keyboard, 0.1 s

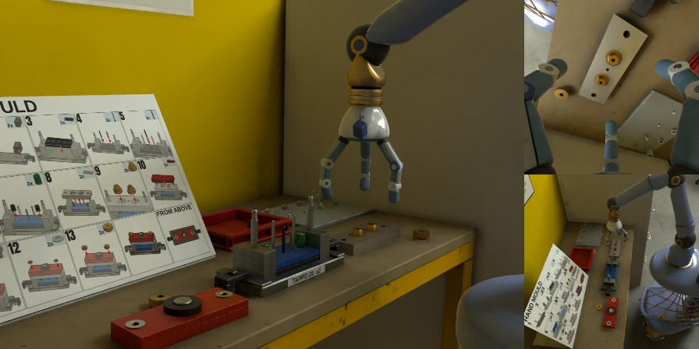R 180 196 1035, -1 100 0, -72 0 70, 112, tips 0 -65 147, 55 32 147, -55 32 147. Base. Camera 295, 0 16 99, 100 -1 0

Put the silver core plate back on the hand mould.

> d1 f10 w1 q1
